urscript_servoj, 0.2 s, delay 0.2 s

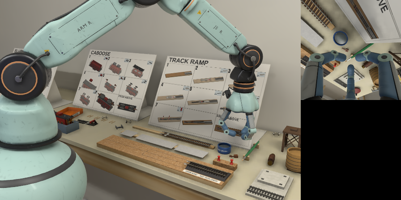R joints 42 47 79 4 50 24, 441 -403 67, 1 0 -100, 36 -93 1, 26, tips 0 -21 132, 18 10 133, -18 11 132. Torso joints 315. Base. Camera -399 -697 451, 76 58 -29, 60 -80 -2
servoj([0.7321, 0.8211, 1.3853, 0.0732, 0.8675, 0.4228])
rq_move(209)
set_thumb([0.000, -0.021, 0.132])
set_index([0.018, 0.010, 0.133])
set_middle([-0.018, 0.011, 0.132])
set_torso([0.315])
set_base([0.000, 0.000, 0.0000])

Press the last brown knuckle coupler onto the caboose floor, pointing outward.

servoj([0.7408, 0.8423, 1.4454, 0.0774, 0.7861, 0.6321])
rq_move(220)
set_thumb([0.000, -0.020, 0.133])
set_index([0.016, 0.009, 0.132])
set_middle([-0.017, 0.009, 0.132])
